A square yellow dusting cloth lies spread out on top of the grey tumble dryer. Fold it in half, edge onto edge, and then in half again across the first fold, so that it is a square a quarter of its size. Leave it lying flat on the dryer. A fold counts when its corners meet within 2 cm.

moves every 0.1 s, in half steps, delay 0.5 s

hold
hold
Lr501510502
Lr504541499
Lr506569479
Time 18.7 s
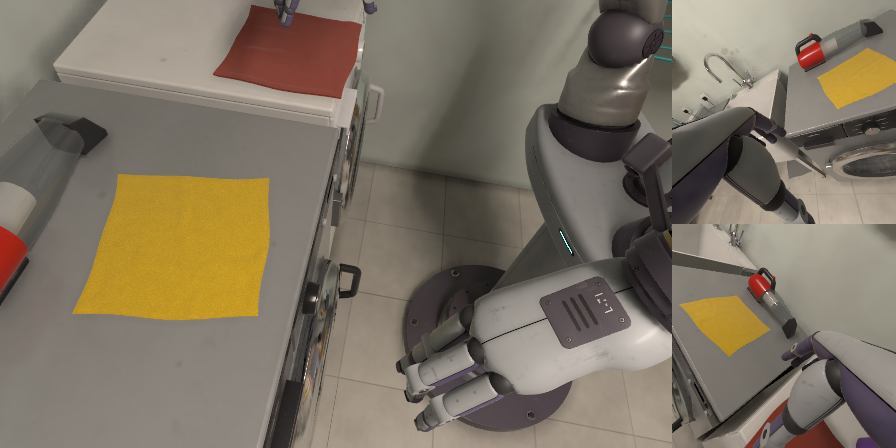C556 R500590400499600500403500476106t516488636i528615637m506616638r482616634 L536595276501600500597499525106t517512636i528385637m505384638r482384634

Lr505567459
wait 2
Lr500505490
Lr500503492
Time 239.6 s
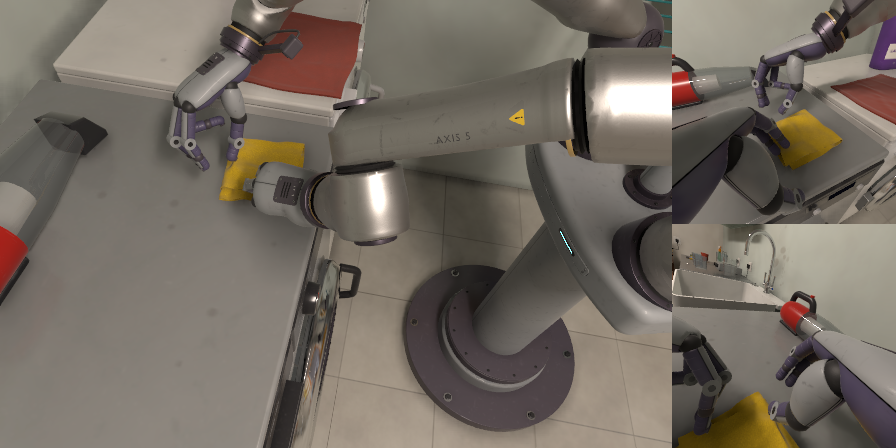C556 R460629364503592462415482450030t516528637i525575638m506575637r489530588 L491634349513587548596500474060t516487637i526410638m505411638r489469588

hold
R500500500
hold
L500496498504502510500
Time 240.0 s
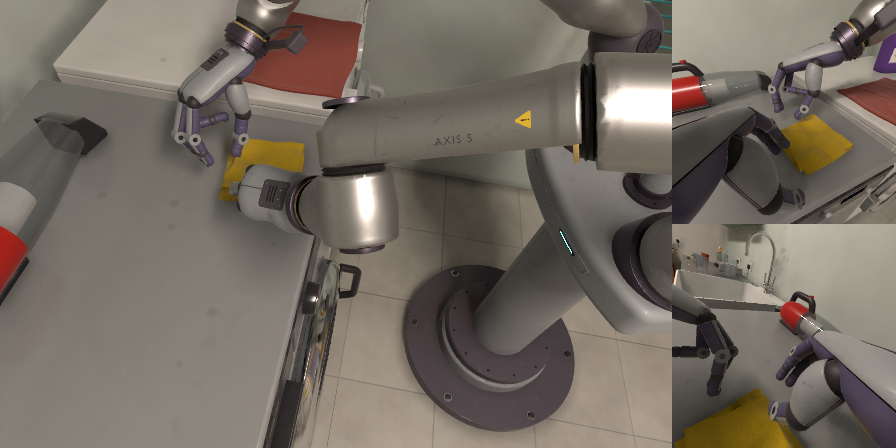C556 R461629365503592462415483450030t516528637i525575638m505575637r489530588 L488631345513587548596500474060t516487637i526410638m506410638r489469588

L502494496506502520500
L504492490506502528500
L506490488508504532500
L504490486508504534500
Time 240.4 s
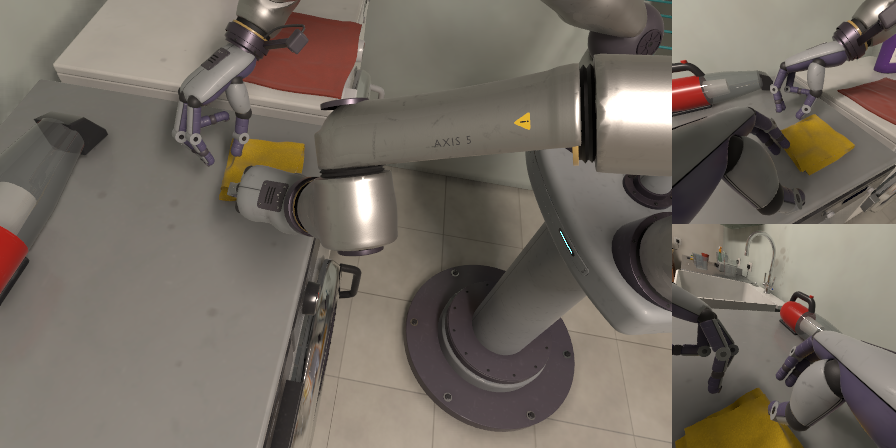C556 R462629365504592462415483450030t516528637i525575638m506575637r489530588 L488631345513587548596500474060t516487637i526410638m505410638r489469588

L502490488508504534500
L502490488510504534500
L502492486510504536500
L502494484510504536500
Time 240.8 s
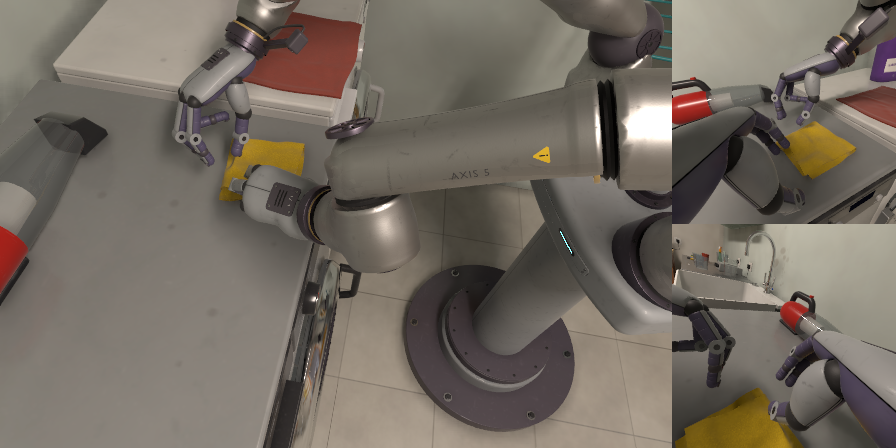C556 R462629365504592462415483450030t516528637i525575638m506575637r489530588 L488629343497585552594520472060t516487637i526410638m506410638r489469588

L502494484510504536500
L502494484510504536500
L502496486510504536500
L500500486510504534500
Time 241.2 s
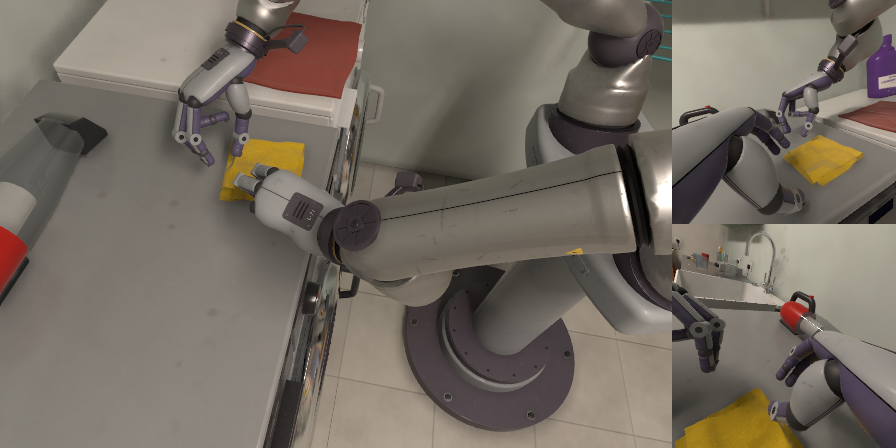C556 R462629365504592462415483450030t516528637i525575638m505575637r489530588 L488627341477579557585545472060t516487637i526410638m506410638r489469588

L500500484510504534500
L502502484510504536500
L502504484508504536500
L500506486508504536500
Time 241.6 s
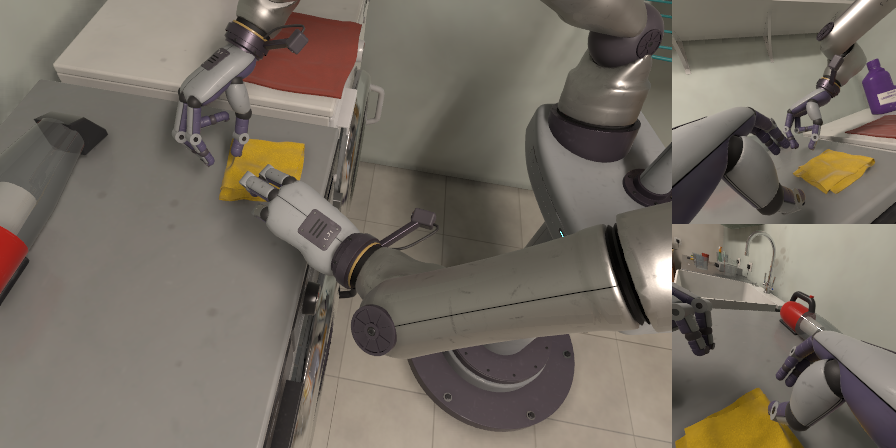C556 R462629365504592462415483450030t516528637i525575638m505575637r489530588 L487625338460568561571565473060t516487637i526410638m505410638r489469588

L500506488510506534500
L502506490508504530500
L502506492506502526500
L500504498504502516500
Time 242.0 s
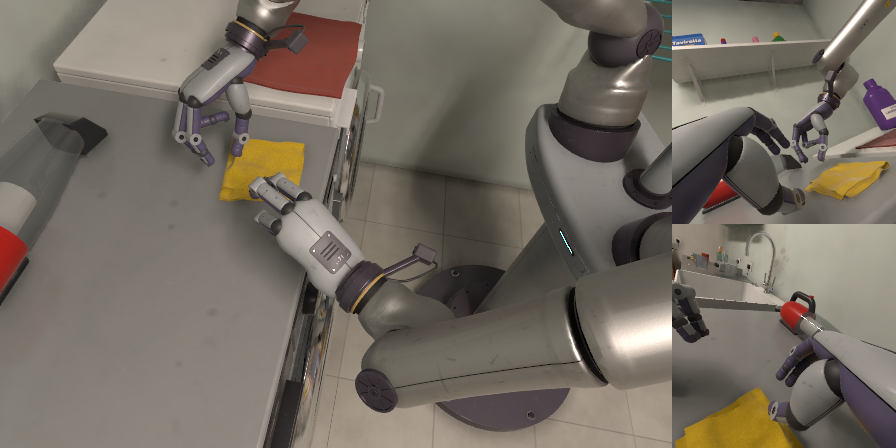C556 R462629365504592462415483450030t516528637i525575638m505575637r489530588 L487624335446552566551583476060t516487637i526410638m505410638r489469588

L500502500
hold
hold
R498508522506510508500
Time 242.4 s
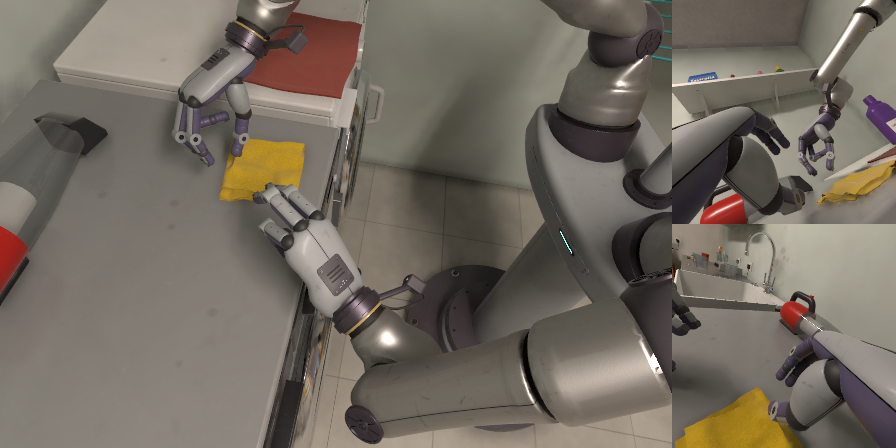C556 R462629365504592462415483450030t516528637i525575638m505575637r489530588 L487624332436533570527594480060t516487637i526410638m505410638r489469588

R496514540510518512500
R498516542506512510500
R496520532502504504500
R496528522
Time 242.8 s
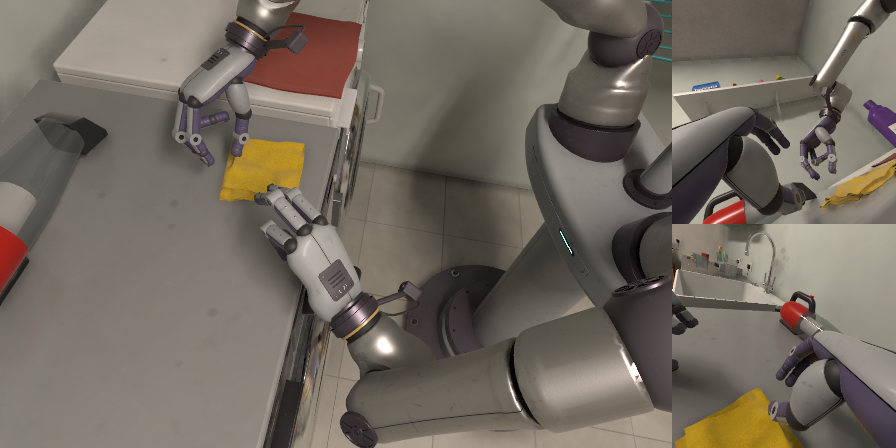C556 R462629365504592462415483450030t516528637i525575638m506575637r489530588 L487624332436531570524595481060t516487637i526410638m506410638r489469588

R500532506
R500528500
R500518500
R500510500
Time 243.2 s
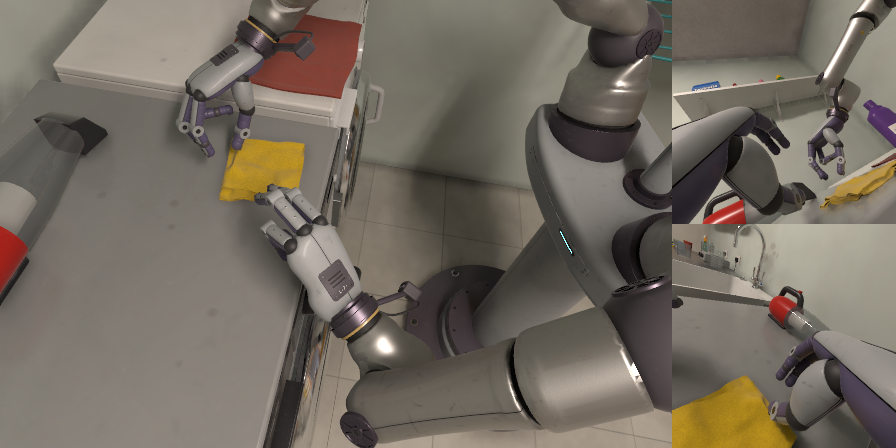C556 R460633374494594466413479456030t516528637i525575638m505575637r489530588 L487624332436531570525595481060t516487637i526410638m506410638r489469588

R500502500
R500490498
R500478496
R498474486
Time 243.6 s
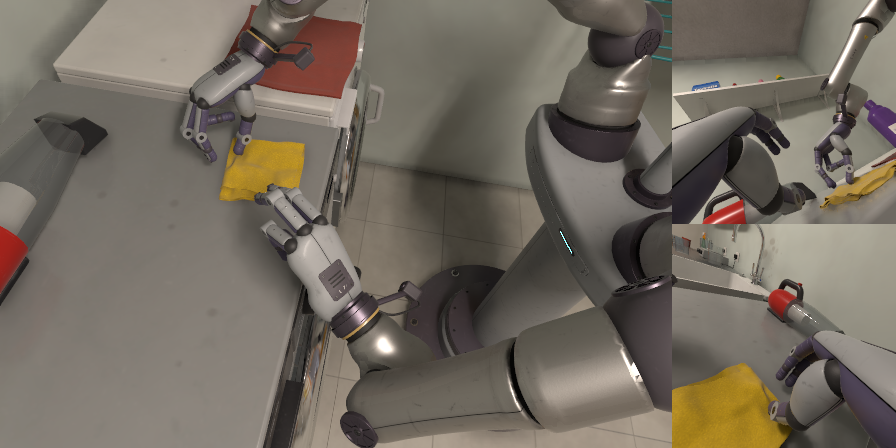C556 R460638374494594466413479456030t516528637i525575638m505575637r489530588 L487625332436531570525595481060t516487637i526410638m506410638r489469588

R498480476
R498490468
R496504470
R498518482
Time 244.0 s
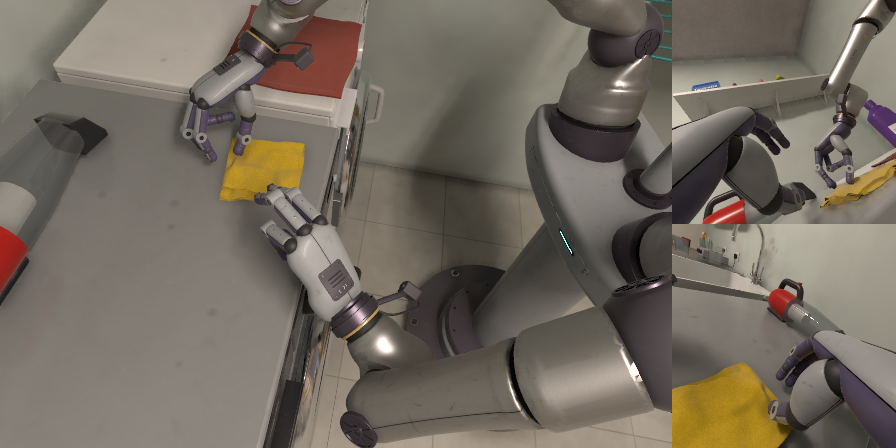C556 R460636374495594466413479456030t517529637i525575638m505575637r489530588 L487624332436531570525595481060t516487637i526410638m506410638r489469588

R500524494
R500520500
R500518500
R500510500
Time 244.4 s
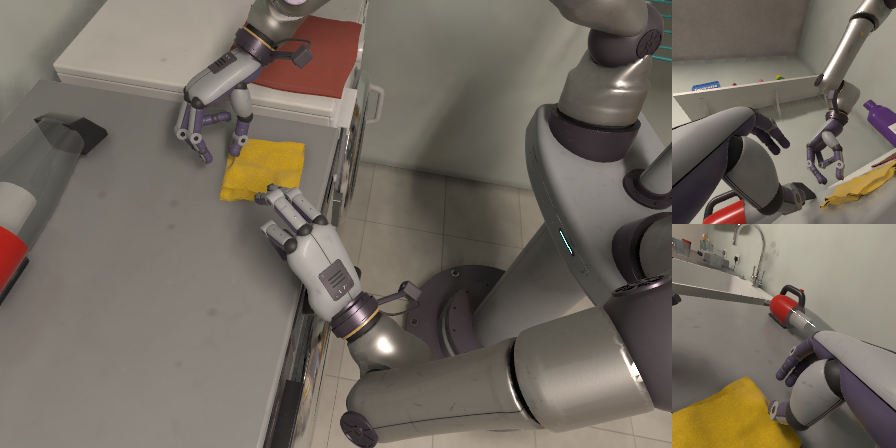C556 R460634369495594466413479456030t517529637i525575638m505575637r489530588 L487625332436531570525595481060t516487637i526410638m505410638r489469588

R500502500
R500490500
R500480496
R502478474
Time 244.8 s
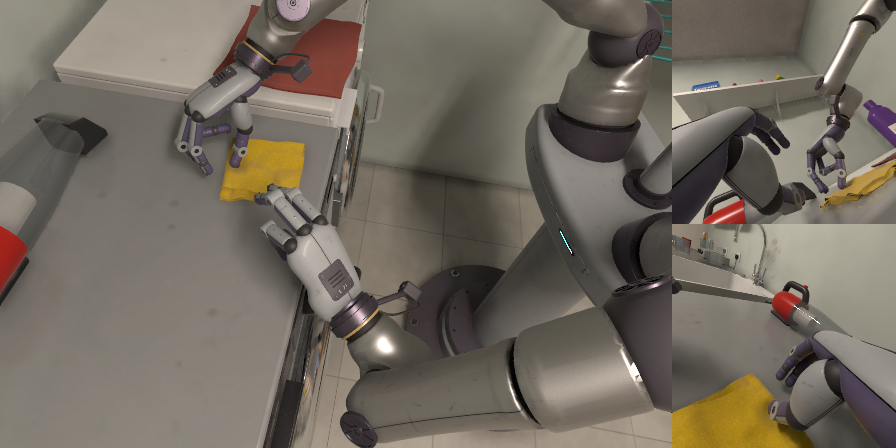C556 R460638367494594466413479456030t517529637i525575638m506575637r489530588 L487625332436531570525595481060t516487637i526410638m506410638r489469588

R504484450
R507496440
R507506444
R504514466
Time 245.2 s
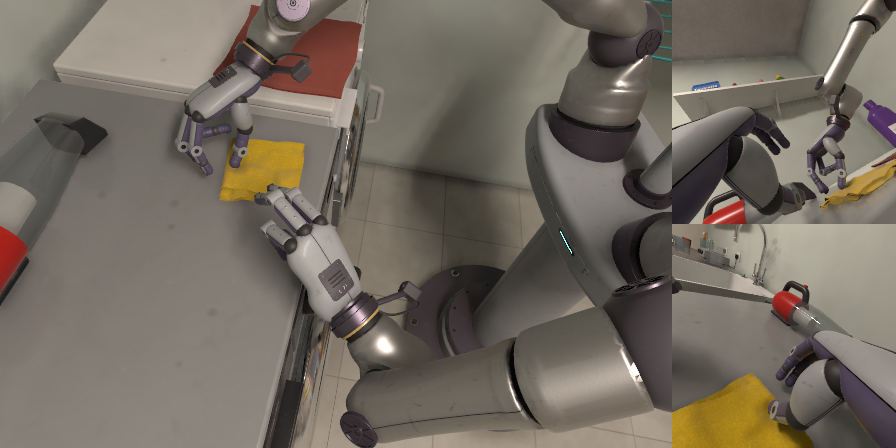C556 R460636367494594466413479456030t517529637i525575638m506575637r489530588 L487625332436531570525595481060t516487637i526410638m506410638r489469588

R500516488
R498518500
R500516500
R500510502
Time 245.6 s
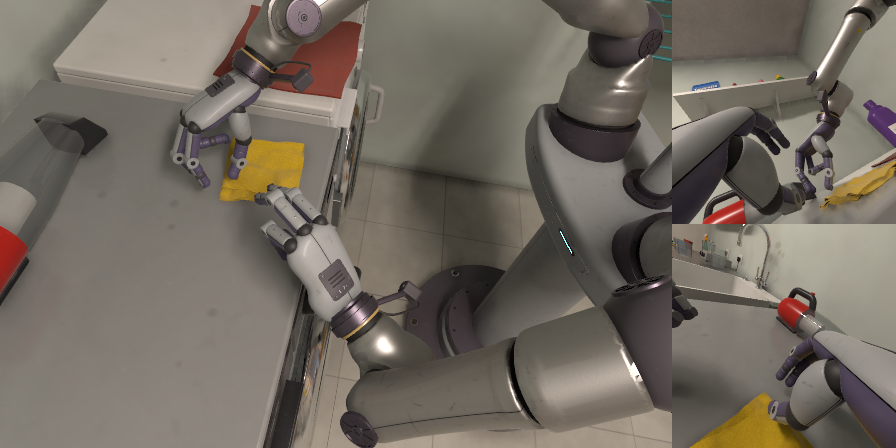C556 R461635356495594466413479456030t517529637i525575638m505575637r489530588 L487625332436531570525595481060t516487637i526410638m506410638r489469588

R500502502
R500490500
R500476500
R502466506
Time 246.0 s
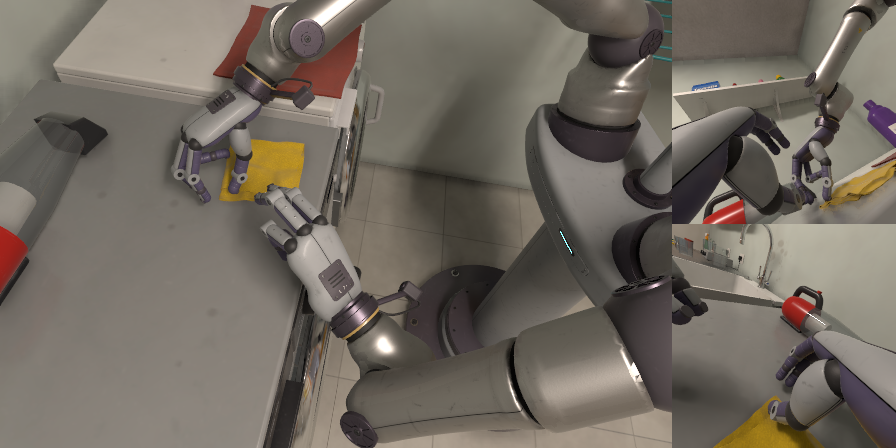C556 R461638354494594466413479456030t517529637i525575638m505575637r489530588 L487625332436531570525595481060t516487637i526410638m506410638r489469588

R504466514
R506470522
R508474526
R506486518
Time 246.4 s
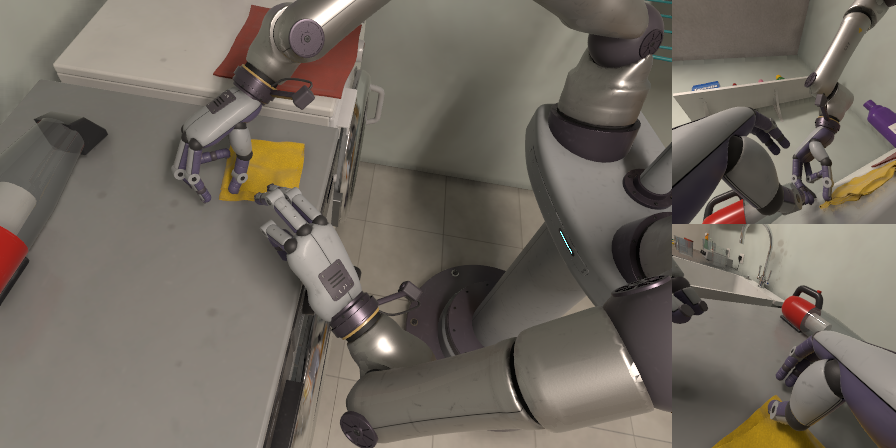C556 R461636354494594466413479456030t517529637i525575638m506575637r489530588 L487625332436531570525595481060t516487637i526410638m506410638r489469588

hold
R500500500
hold
R500496502t500496500i500504500m500504500 L500498500500500498500t500503500i500497500m500497500
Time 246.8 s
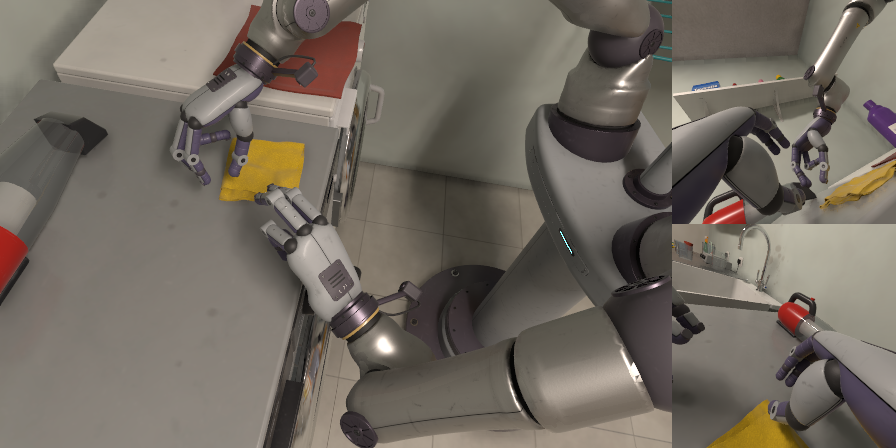C556 R462630358494594466413479456030t517529637i525575638m505575637r489530588 L487625332436531570525595481060t516487637i526410638m506410638r489469588

R506476508504502500500t500490500i501509500m500509500 L502482494498500492500t500508500i501492500m500492500
R514454516506506498500t500486500i501514500m500514500 L506462488496498484500t500514500i501487500m500487500
R528436532508508498500t500484500i502516500m500516500 L516444476494498478500t500512500i501488500m500488500
R540430552508510498500t500483500i502517500m500517500 L522436468494498472500m500493500
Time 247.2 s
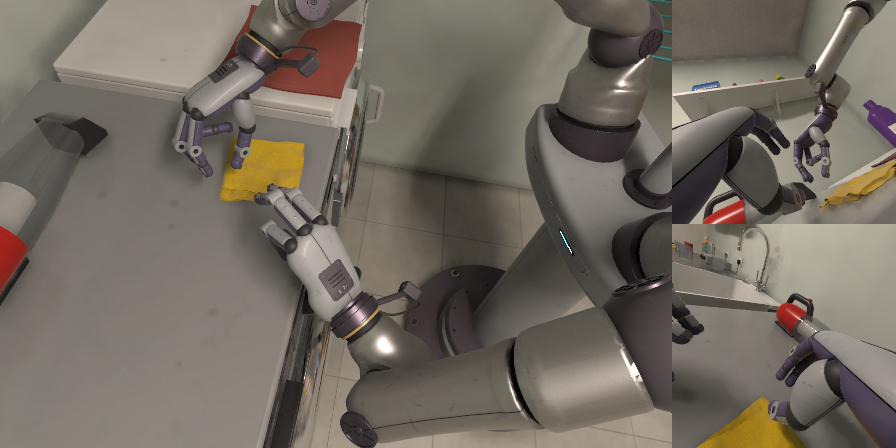C556 R462629359494594466413479456030t517529637i525575638m505575637r489530588 L487625332436531570525595481060t516487637i526410638m505410638r489469588

R549430562510510498500t500484500i501515500m500515500 L528436460494496472500
R553440569510510498500t500489500m500510500 L534440456494498472500
R557446573510510498500 L540446452492498472500
R557452575510510496500 L540452452492498472500
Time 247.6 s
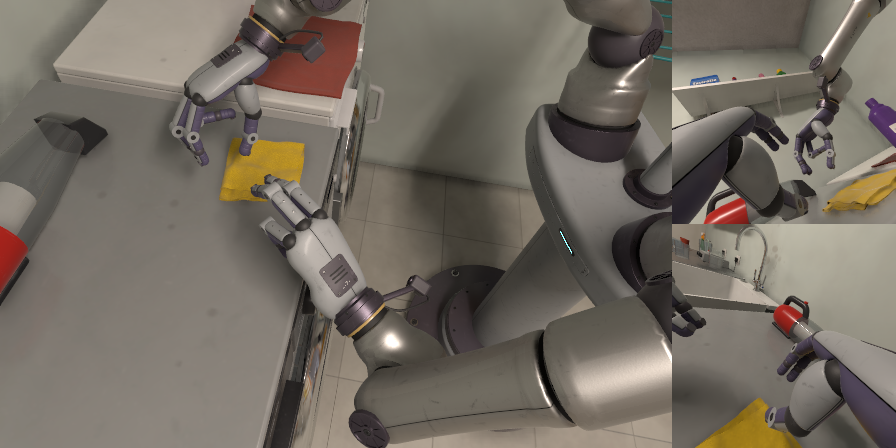C556 R465620364494595470411482459059t516514637i526589638m506589638r489530588 L488618329439539569535591479085t516499637i527398638m506398638r489469588

R557456575510508496500 L542456450494498472500
R557460577510508498500 L542458448492496472500
R555462573510510498500 L542462452492496470500
R549470562510510496500 L538470458494498472500
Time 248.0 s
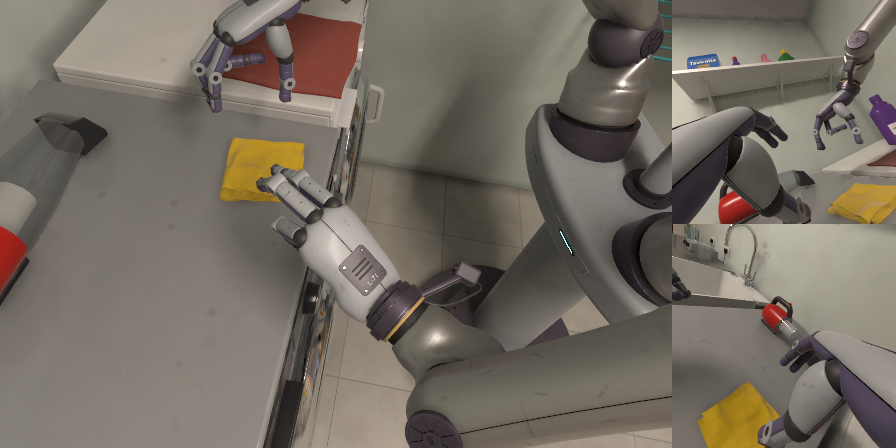C556 R475608376493597476408484464089t516499637i527604638m505604638r489530588 L495607321447552567552582476091t516502637i527395638m506395638r489469588

R538478548508508496500 L528478466494498476500
R528484536508506498500 L520484476494498480500
R514492518504504498500 L510492488496498488500
hold
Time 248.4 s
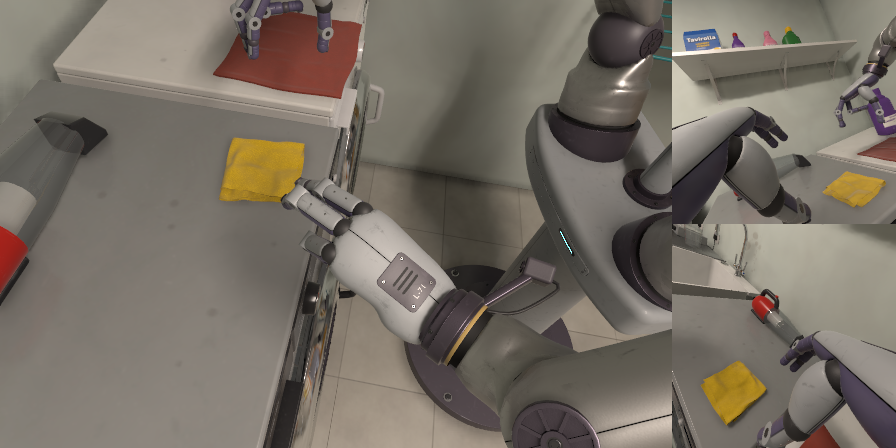C556 R489597395493598484405488470090t516498637i527604638m506605638r489530588 L506597309460567562570566474091t516502637i527395638m505395638r489469588

R498502500
hold
hold
hold
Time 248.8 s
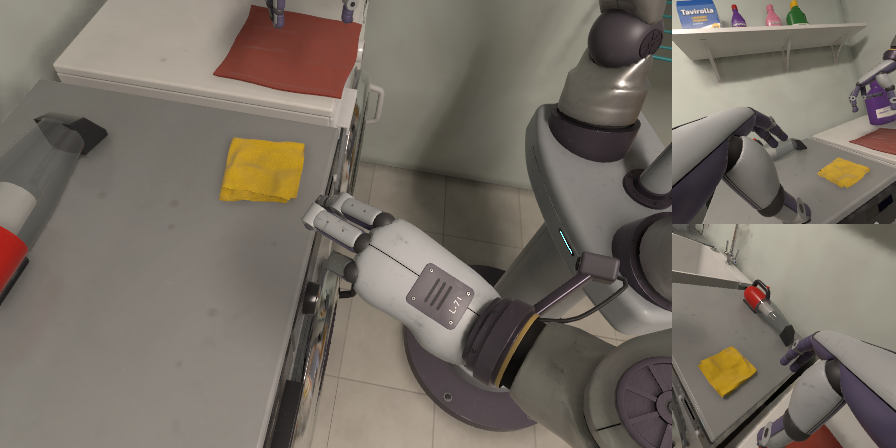C556 R495593403493599489404491475090t516498637i527604638m505605638r489530588 L511594303469574559579555473091t516502637i527395638m505395638r489469588

hold
hold
hold
hold
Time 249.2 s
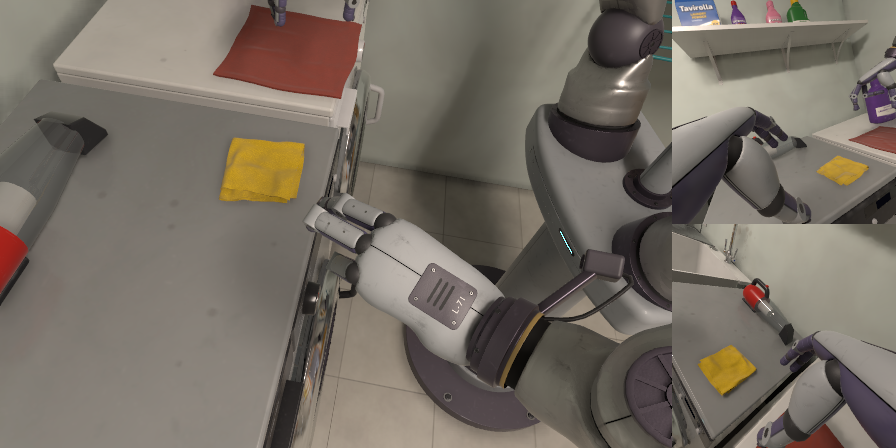C556 R495594403494599489404491475090t516498637i527604638m506605638r489530588 L511594303469575559579554473091t516502637i527395638m506395638r489469588

hold
hold
hold
hold
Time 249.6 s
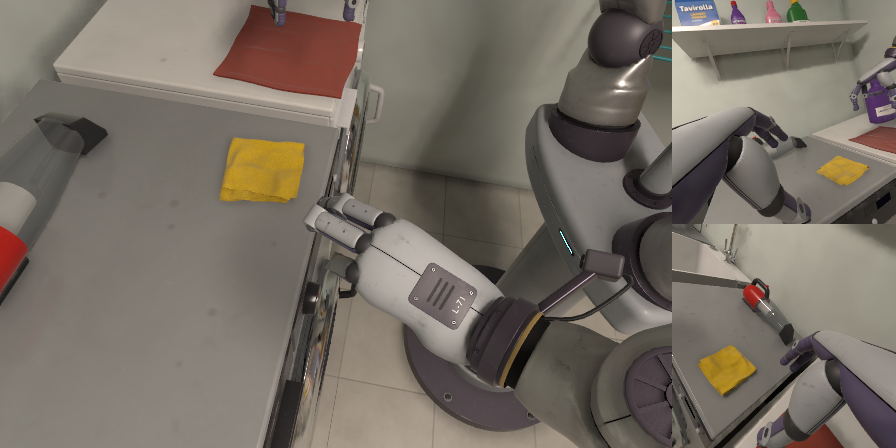C556 R495594403494599489404491475090t516498637i527604638m506605638r489530588 L511594303469575559579554473091t516502637i527395638m506395638r489469588

hold
hold
hold
hold
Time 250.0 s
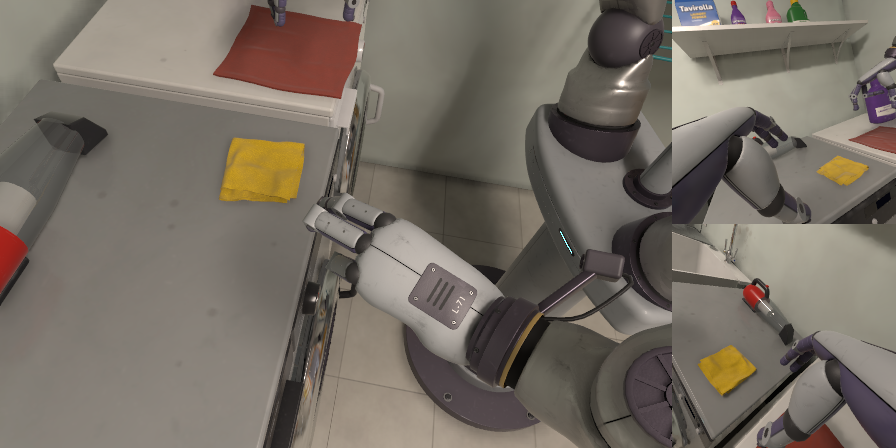C556 R495594403494599489404491475090t516498637i527604638m505605638r489530588 L511594303469575559579554473091t516502637i527395638m506395638r489469588

hold
hold
hold
hold
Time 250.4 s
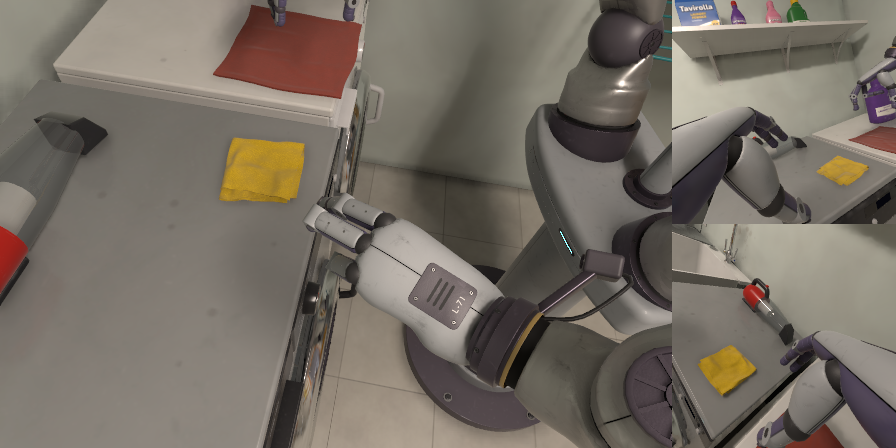C556 R495594403494599489404491475090t516498637i527604638m505605638r489530588 L511594303469575559579554473091t516502637i527395638m505395638r489469588

done
